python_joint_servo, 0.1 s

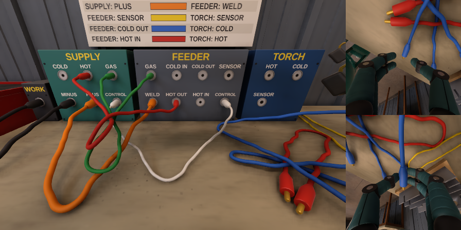R joints 117 84 -116 103 105 -80 76, 421 -398 119, -14 -16 -98, 74 -67 1, 12, tips 0 -15 145, 12 14 146, -12 14 146. L joints 115 -4 -85 67 110 -72 -144, 292 -258 81, -14 -10 -98, 58 -81 0, 31, tips 0 25 146, 12 -23 147, -12 -23 147. Torso joints 471. Base. Head 0 23. Camera 200 0 209, 92 0 -39, 0 -100 0
right.servo_j([2.039, 1.466, -2.021, 1.797, 1.828, -1.394, 1.335])
right.gripper.move(0.012)
right.move_thumb(0.000, -0.015, 0.145)
right.move_index(0.012, 0.014, 0.146)
right.move_middle(-0.012, 0.014, 0.146)
left.servo_j([2.007, -0.070, -1.476, 1.171, 1.915, -1.263, -2.507])
left.gripper.move(0.031)
left.move_thumb(0.000, 0.025, 0.146)
left.move_index(0.012, -0.023, 0.147)
left.move_middle(-0.012, -0.023, 0.147)
torso.move(0.471)
base.move(0.000, 0.000, 0.000)
head.move(0.001, 0.398)

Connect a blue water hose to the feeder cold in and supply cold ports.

right.gripper.move(0.000)
right.move_thumb(0.000, 0.017, 0.125)
right.move_index(0.012, -0.011, 0.133)
right.move_middle(-0.012, -0.011, 0.134)
left.servo_j([1.992, -0.125, -1.482, 1.097, 1.897, -1.257, -2.546])
